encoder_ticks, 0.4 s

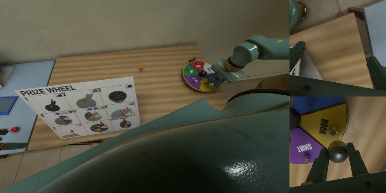R joints 59 109 -86 125 -118 68 -102, 239 -494 112, 0 0 -100, -98 -20 0, 33. L joints 15 89 -27 112 108 -88 1, 352 471 126, 0 0 -100, 74 67 0, 110. Torso joints 353. Base. Camera 116 -25 567, 39 -17 -90, -40 -91 0
2724,3283,1067,3467,710,2824,893,33,2223,3061,1740,3320,3279,1049,2057,110,353,0,0,2048

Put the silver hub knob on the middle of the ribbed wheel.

2698,3140,1192,3254,741,2929,473,21,2223,3061,1740,3320,3279,1049,2057,110,353,0,0,2048
